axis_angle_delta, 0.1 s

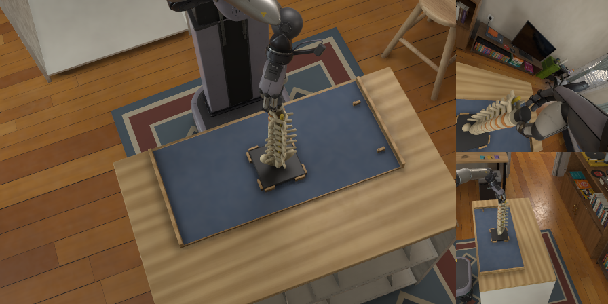R 475 -51 1173, -1 1 -100, 72 -69 -1, 31, tips 12 18 104, 20 61 105, 4 62 105, -9 36 47. Base. Camera 1182 -318 2475, -43 8 -90, 33 94 -7

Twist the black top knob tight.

position: -0.1 0.1 0.1; rotation: 0.00 -0.01 1.00 38.5; gripper: 3.2; thumb: 0.0 -0.1 0.0; index: 0.0 0.1 0.0; middle: 0.1 0.0 0.0; ring: 0.0 -0.2 0.5
